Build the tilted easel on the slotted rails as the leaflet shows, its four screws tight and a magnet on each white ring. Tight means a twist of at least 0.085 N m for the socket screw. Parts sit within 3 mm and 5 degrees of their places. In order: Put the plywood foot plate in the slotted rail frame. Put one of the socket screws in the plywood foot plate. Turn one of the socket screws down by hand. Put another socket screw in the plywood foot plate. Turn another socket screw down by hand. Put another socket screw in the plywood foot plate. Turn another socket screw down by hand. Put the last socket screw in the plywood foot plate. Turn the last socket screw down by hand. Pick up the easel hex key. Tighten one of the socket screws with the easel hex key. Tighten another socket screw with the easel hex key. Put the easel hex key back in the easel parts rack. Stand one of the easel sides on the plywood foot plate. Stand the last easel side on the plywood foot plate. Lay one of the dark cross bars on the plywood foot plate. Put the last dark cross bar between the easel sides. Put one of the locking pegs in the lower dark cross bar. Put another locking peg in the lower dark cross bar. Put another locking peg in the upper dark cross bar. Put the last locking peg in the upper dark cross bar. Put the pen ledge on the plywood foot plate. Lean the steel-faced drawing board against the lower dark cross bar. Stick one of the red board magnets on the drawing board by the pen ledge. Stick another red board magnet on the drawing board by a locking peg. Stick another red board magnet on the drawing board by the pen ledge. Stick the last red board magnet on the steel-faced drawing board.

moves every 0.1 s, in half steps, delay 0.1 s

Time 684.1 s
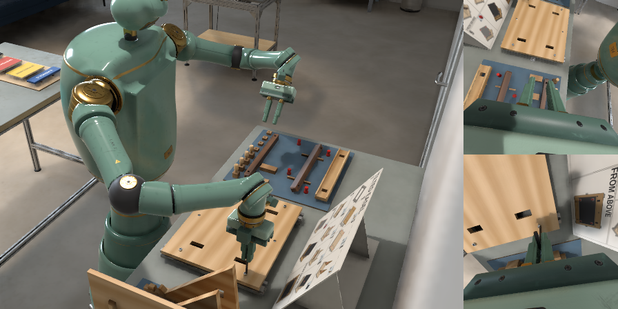C534 R515736474497600495587500451005e445677466 L535707601473576441409500542024e509687688

R498504501500516500500
R498504501500516500500
R498504501500516500500
R498504501500518500500
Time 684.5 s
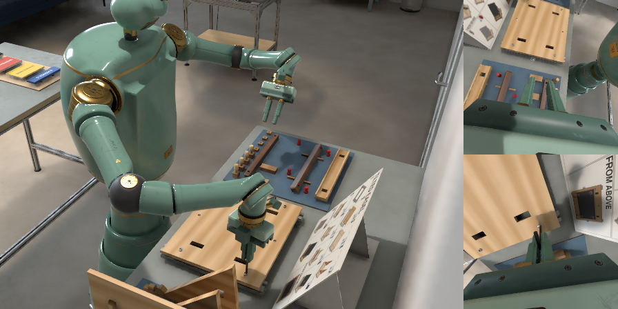C534 R515736474497600495581500441005e446676466 L535707601473576441409500542024e509687688

R498504501500518500500
R498502501500516500500
R500504500501516502500
R500504500501518502500
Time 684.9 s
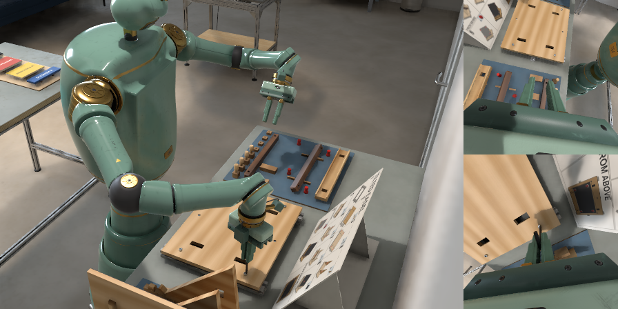C534 R515736474496600495573500432005e446676466 L535707601473576441409500542024e509687688

R498504501500518500500
R498504501500516500500
R498504501500516500500
R498504501500516500500
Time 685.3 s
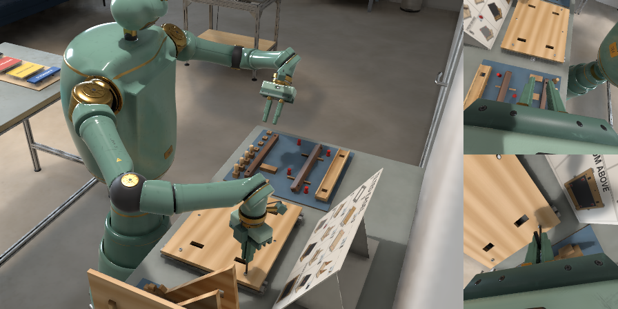C534 R515736474495600496564500423005e446675466 L535707601473576441409500542024e509687688

R498502501500518500500
R498502501500518500500
R498504501500516500500
R498504501500516500500
